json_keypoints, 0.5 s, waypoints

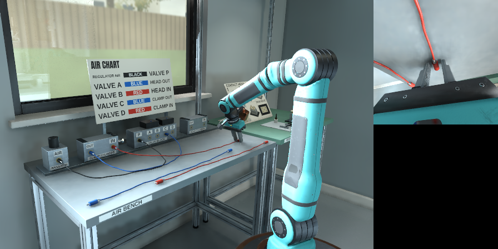R 504 -296 17, -6 -40 -91, 99 -14 0, 28. Camera -278 1014 483, 64 -73 -25, -75 -66 1
{"arm": {"points": [511.5, -248.2, 126.9, 480.7, -293.1, 17.3, 528.2, -299.8, 17.2]}}

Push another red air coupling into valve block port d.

{"arm": {"points": [511.4, -248.2, 125.4, 493.0, -294.8, 15.7, 515.8, -298.1, 15.7]}}
